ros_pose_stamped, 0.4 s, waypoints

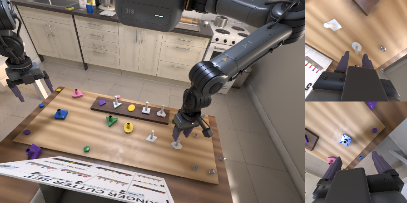R 441 -370 157, 0 0 -100, 77 -64 0, 94. L 462 250 101, 0 0 -100, -51 86 0, 42. Base. Camera 828 133 604, -73 -4 -69, -16 98 11
right_pose: {position: {x: 0.4408, y: -0.3700, z: 0.1568}, orientation: {x: 0.906, y: 0.422, z: 0.002, w: 0.000}}
right_gripper: {position: 0.0940}
left_pose: {position: {x: 0.4619, y: 0.2501, z: 0.1013}, orientation: {x: 0.262, y: -0.965, z: -0.001, w: 0.001}}
left_gripper: {position: 0.0422}
base: {forward: 0.0000, left: 0.0000, turn_left: 0.000}

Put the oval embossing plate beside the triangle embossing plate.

right_pose: {position: {x: 0.4409, y: -0.3699, z: 0.1568}, orientation: {x: 0.906, y: 0.422, z: 0.002, w: 0.000}}
left_pose: {position: {x: 0.4597, y: 0.2505, z: 0.0643}, orientation: {x: 0.263, y: -0.965, z: 0.000, w: 0.000}}
left_gripper: {position: 0.0414}
base: {forward: 0.0000, left: -0.0001, turn_left: 0.000}
